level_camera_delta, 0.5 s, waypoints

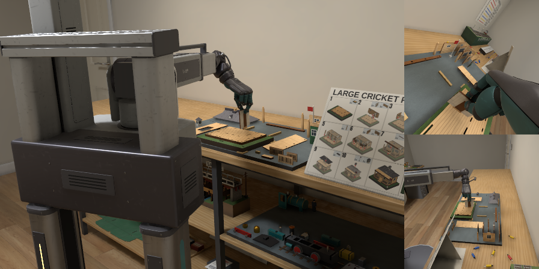R 150 415 1805, 4 100 -1, 84 -3 -54, 0, tips 15 40 122, 23 56 121, 6 55 123, -8 29 66, -17 31 58. Base. Camera 550, -1 27 96, 100 5 0

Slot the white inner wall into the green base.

R516504461500525500499t501507497i500498499m499495498r500500498l501500501 B500500500
